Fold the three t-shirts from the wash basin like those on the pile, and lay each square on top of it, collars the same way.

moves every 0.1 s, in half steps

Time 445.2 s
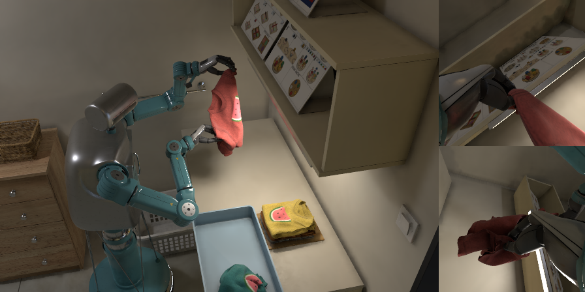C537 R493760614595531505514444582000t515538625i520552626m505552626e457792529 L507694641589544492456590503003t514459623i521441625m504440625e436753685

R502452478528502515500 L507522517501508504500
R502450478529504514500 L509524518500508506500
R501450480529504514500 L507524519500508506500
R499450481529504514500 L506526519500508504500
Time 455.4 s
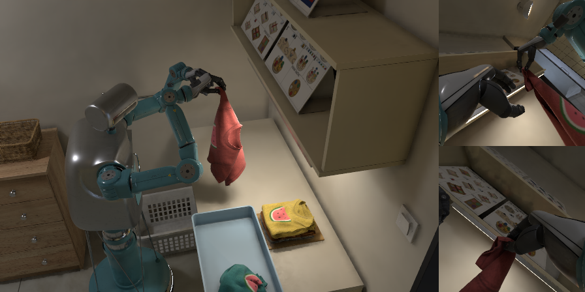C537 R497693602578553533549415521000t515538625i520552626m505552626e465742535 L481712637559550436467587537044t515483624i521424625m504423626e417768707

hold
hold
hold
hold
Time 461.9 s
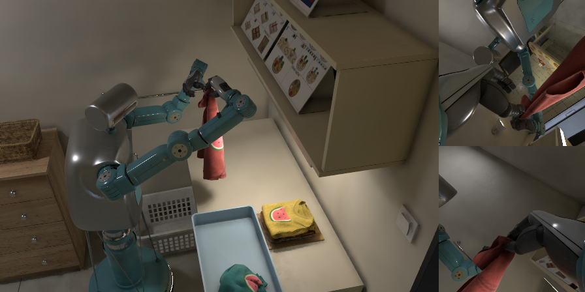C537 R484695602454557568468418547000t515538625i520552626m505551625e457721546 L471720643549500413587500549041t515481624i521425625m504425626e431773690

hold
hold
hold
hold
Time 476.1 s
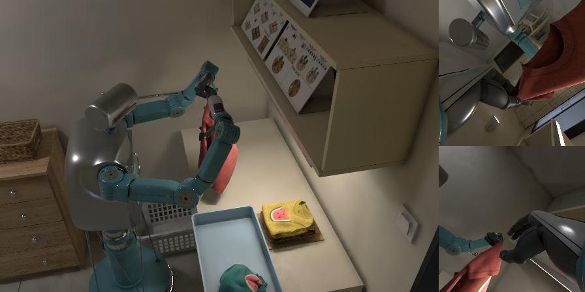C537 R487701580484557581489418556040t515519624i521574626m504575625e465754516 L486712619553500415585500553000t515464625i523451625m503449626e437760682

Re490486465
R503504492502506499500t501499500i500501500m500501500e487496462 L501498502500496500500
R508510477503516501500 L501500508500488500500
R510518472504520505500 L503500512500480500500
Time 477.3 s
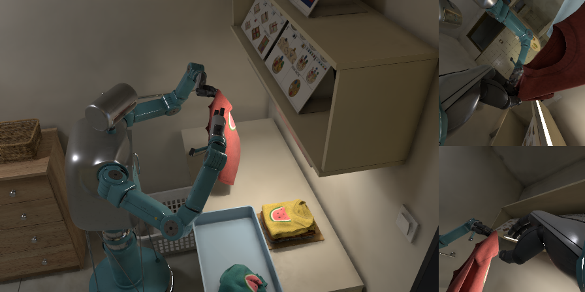C537 R492715575500542591524412540042t515518624i521575626m504576625e453772493 L492712625583500444556500583000t515464625i523451625m503449626e430764694

R506536500511518517500 L512500508500474500500
R506536500511516517500 L510498509500472500500
R506536500511516517500 L512500508500472500500
R506538500511518517500 L512500508500472500500
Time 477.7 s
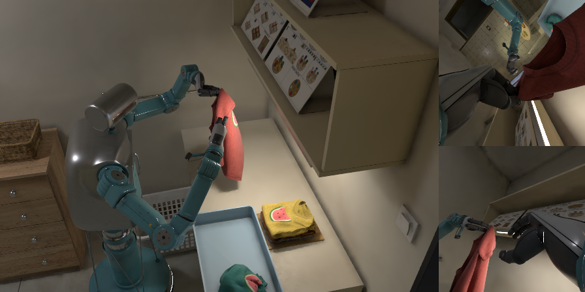C537 R493723575507534594540413529042t515518624i521575626m504576625e446778486 L495712628592500462538500592000t515464625i523451625m503449626e427763698

R506538498511518517500 L512500508500472500500
R504536499511518517500 L511498506500474500500
R504536500511518517500 L512500508500474500500
R506534500510516515500 L511500506500476500500
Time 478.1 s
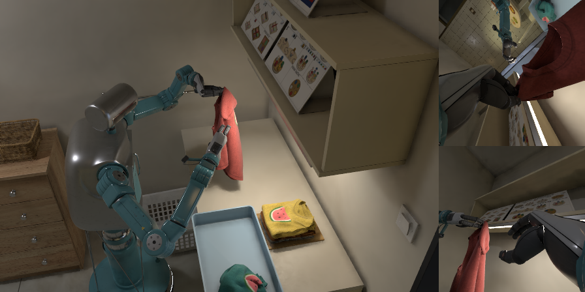C537 R495730575515528595554417516042t515518624i521575626m504576625e438776478 L498712630598500480520500598000t515464625i523451625m503449626e426761700

R504526500509512511500 L509500505500478500500
R500522504506508510500e490512497 L508500503500482500500e499488503
R499522507507508512500 L508502503500482500500
R500528511511512517500 L508500503500480500500
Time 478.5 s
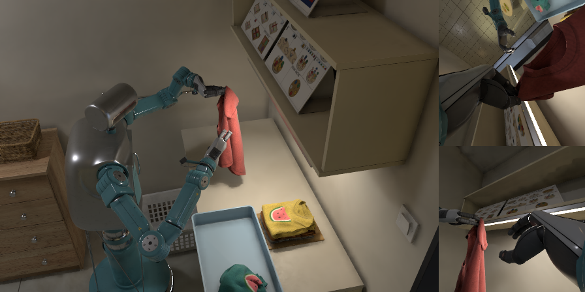C537 R495735576520524595561421507042t515518624i521575626m504576625e436778476 L499712632600500495505500600000t515464625i523451625m503449626e425759701

R501532513515514520500 L509498501500480500500
R500536517515514522500 L511498500500480500500
R497536520515514522500 L513500499500478500500
R496536521517514521500 L513500499500478500500
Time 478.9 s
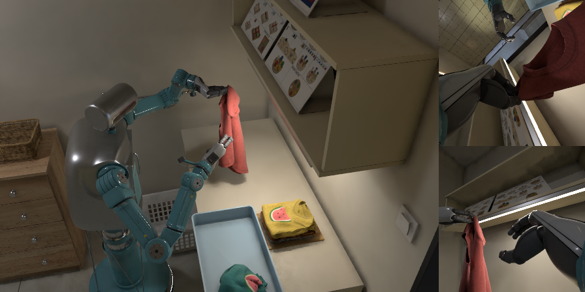C537 R495742579526517595572431493042t515518624i521575626m504576625e435800491 L502712632600500510490500600000t515464625i523451625m503449626e428757698

R494536522517514521500 L510500498500478500500
R494536522515512522500e477564572 L510500498500478500500
R492536523515512522500 L510502498500478500500
R492536523515512522500 L512500497502478499500
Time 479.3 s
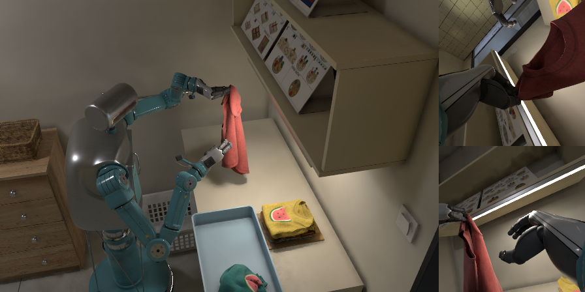C537 R494749584533510594581445478042t515518624i521575626m504576625e430814507 L504712633597500525475500597000t515464625i523451625m503449626e431755693

R493536525515512522500 L512500497502478499500
R494536524515512520500 L511500500500478500500
R494536524515512520500e461534574 L511500500500478500500
R494534524515514522500e464526566 L510500498500478500500
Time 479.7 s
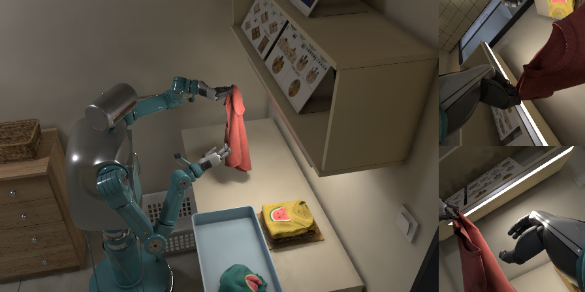C537 R493757588540505592585461465042t515518624i521575626m504576625e422824523 L506712633592500540460500592000t515464625i523451625m503449626e434753688

R494534524515514522500 L510500498500478500500
R493534525515512522500e462516554 L513500499500478500500
R492534523515512522500e466512544 L513500499500478500500
R492534523515512522500e469510536 L511500500500478500500
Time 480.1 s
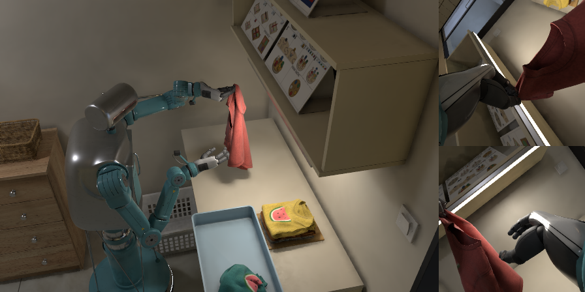C537 R492764593548502588586480454042t515518624i521575626m504576625e414827535 L508712633584500554446500584000t515464625i523451625m503449626e437750682

R494536524515512522500e469508536 L510500498500478500500
R493536525515512522500e471504535 L513500499500478500500
R494532522514510518500e476504531 L510500498500480500500
R496518512507506512500 L506500498
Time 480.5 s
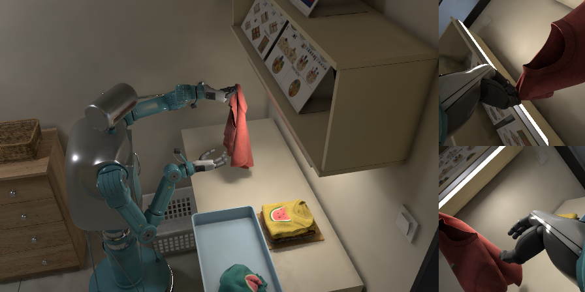C537 R491771598555500584584498445042t515518624i521575626m504576625e408829542 L510712634575500567433500575000t515464625i523451625m503449626e439748676

R500506504501502504500 L502500499
hold
hold
R500500500
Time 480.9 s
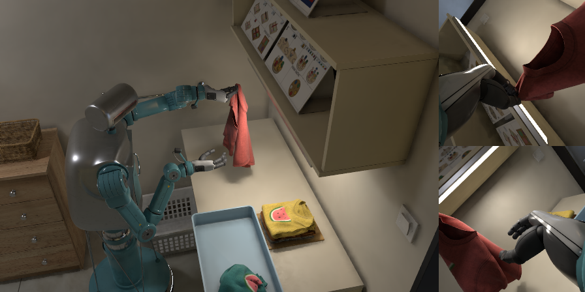C537 R491772598556500583583500444042t515518624i521575626m504576625e408829543 L511712634574500568432500574000t515464625i523451625m503449626e440748675

hold
hold
hold
hold
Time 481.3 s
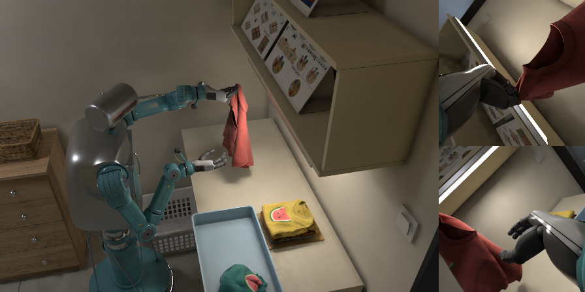C537 R491772598555500583583500445042t515518624i521575626m504576625e408829543 L511712634574500567433500574000t515464625i523451625m503449626e440748675

hold
hold
hold
hold
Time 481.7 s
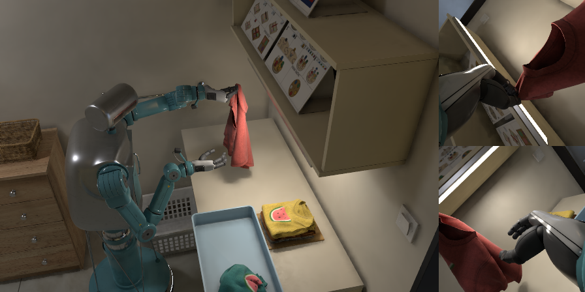C537 R491772598555500583583500445042t515518624i521575626m504576625e408829543 L511712634574500567433500574000t515464625i523451625m503449626e440748675

hold
hold
hold
hold
R515502509500488500500m500499500e536494462
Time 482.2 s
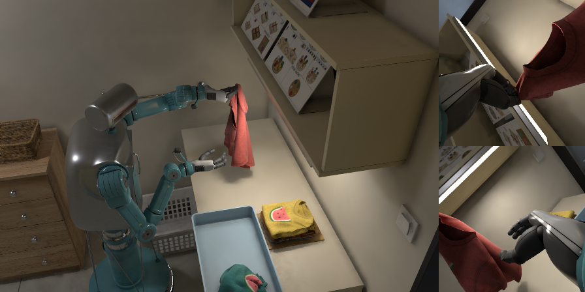C537 R491772598555500583583500445042t515518624i521575626m504576625e408829543 L511712634574500567433500574000t515464625i523451625m503449626e440748675

R528504517500474500500i500499500e569484425
R537504517500468500500t500501500e583474411
R537502517500468500500m500499500e578464415 L502500499502498499500
R535500518500468500500t500504500i500497500m500499500
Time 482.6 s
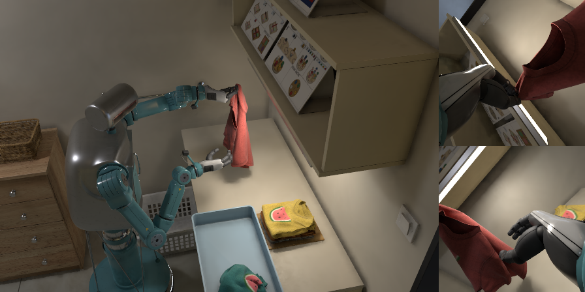C537 R496772602540500591591500460041t515519624i521574626m504575625e423824527 L511712634574500568432500574000t515464625i523451625m503449626e440748675

R535500518500468500500t500501500i500499500m500499500
R534502521500468500500t500503500i500497500m500499500
R531502522500470500500t499500500i500501500e557452453 L500500500
R525500524502476499500
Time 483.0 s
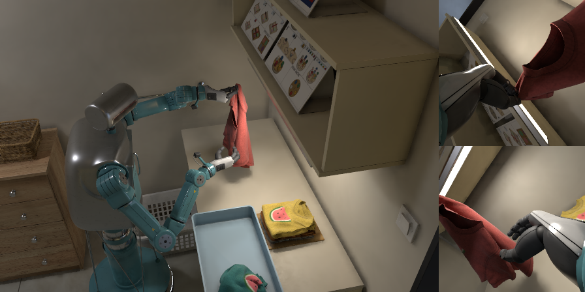C537 R503773607516500599599500484036t515521624i521572626m504573625e434815517 L511712634573500568432499573000t515464625i523451625m503449626e440747675

R519500527502482499500t500499500
R513500533500484500500
R510500535498486501500
R510500535500486500500
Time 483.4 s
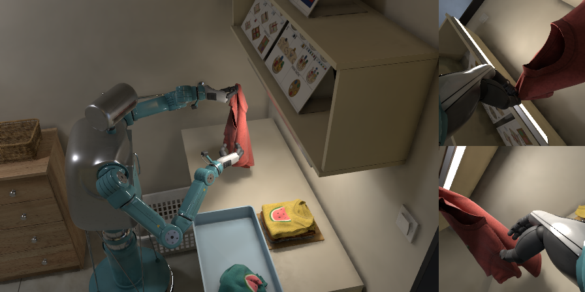C537 R506773614504500600600500496038t515520624i521573626m504573625e441809516 L511712634573500568432499573000t515464625i523451625m503449626e440747675

R508500531500488500500
R506500519500492500500
hold
hold
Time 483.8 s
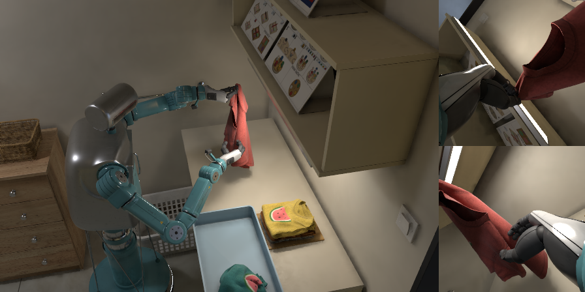C537 R507773618498500600600500502038t515520624i521573626m504573625e445806517 L511712634573500568432499573000t515464625i523451625m503449626e440747675

hold
hold
hold
hold
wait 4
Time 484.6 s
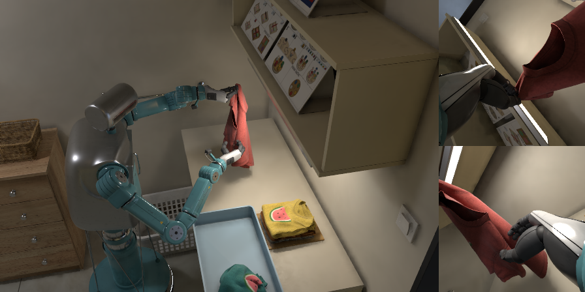C537 R507773618498500600600500502038t515520624i521573626m504573625e445806517 L511712634573500568432499573000t515464625i523451625m503449626e440747675

R500500511
R499500520i500499500
R499500524
R499500524
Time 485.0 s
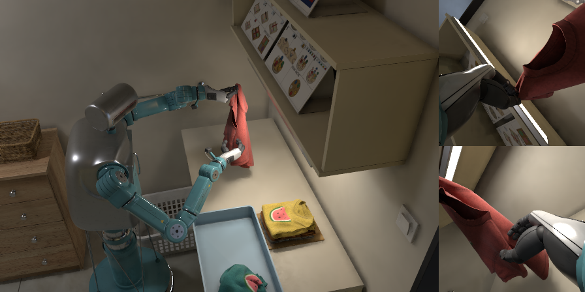C537 R507773621498500600600500502038t515520624i521573626m504573625e445806520 L511712634573500568432499573000t515464625i523451625m503449626e440747675

R499500524t500501500m500499500
R499500524t500499500i500499500m501500500
R499500524t500501500m500499500
R500500522
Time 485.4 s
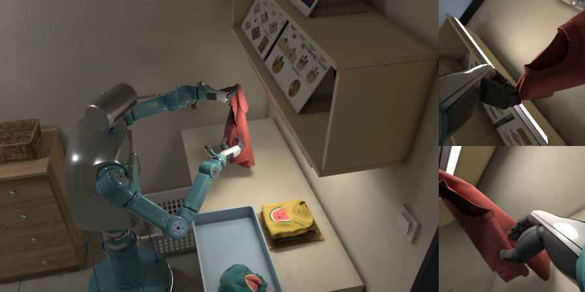C537 R506773626498500600600500502037t515520624i521572626m504573625e446807525 L511712634573500568432499573000t515464625i523451625m503449626e440747675

hold
R500502504
Ri500501500
hold
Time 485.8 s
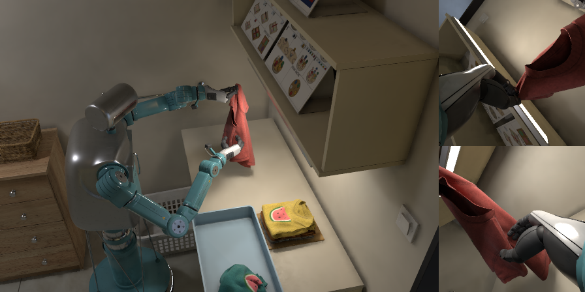C537 R506773628498500600600500502036t515521624i521572626m504572625e446807527 L511712634573500568432499573000t515464625i523451625m503449626e440747675

hold
hold
hold
hold
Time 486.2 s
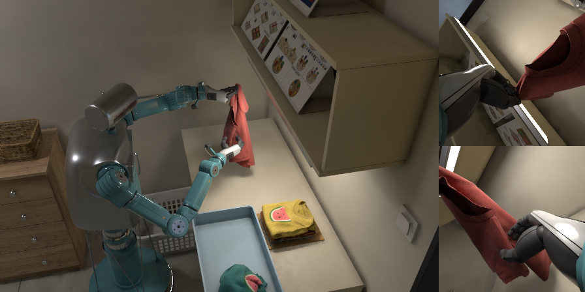C537 R506773628498500600600500502036t515521624i521573626m504572625e446807527 L511712634573500568432499573000t515464625i523451625m503449626e440747675

hold
R497498497497510499500
R495498493497520499500i500499500
R496498491500526500500e466534538
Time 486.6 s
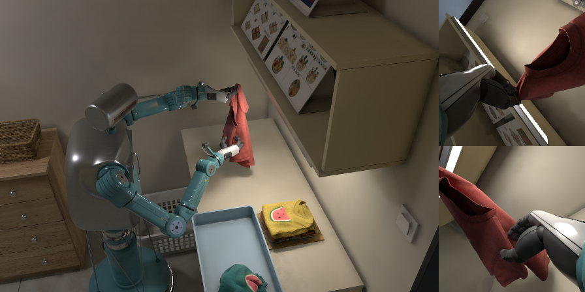C537 R506773627505501600600500495036t515521624i521573626m504572625e443811530 L511712634573500568432499573000t515464625i523451625m503449626e440747675

R496498491500526500500e470528532
R496498491500526500500e474520528
R495498493500526500500i500499500e478516526
R495500493500526500500t500501500i501500500e481512523
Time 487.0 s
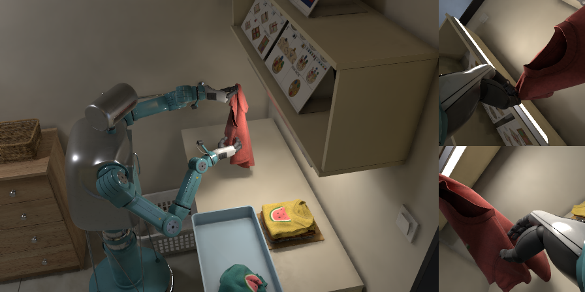C537 R506773625526501597597500474036t515521624i521571626m504572625e437815536 L511712634573500568432499573000t515464625i523451625m503449626e440747675

R494500491500526500500e485510521
R495500493500526500500e489508520
R495500493500526500500t500499500i500499500e492504518
R496498495500526500500t500501500i499500500m500499500e497502519
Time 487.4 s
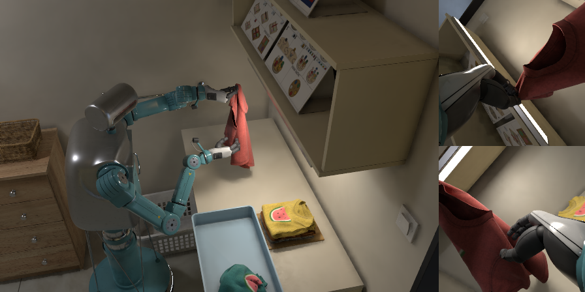C537 R506773623541501591591500459035t515522624i522572626m504572625e435817540 L511712634573500568432499573000t515464625i523451625m503449626e440747675

R494498496500524500500e500498517
R494500500500514500500t500501500e505496507
R494500502e507494497
R495500504e510494494
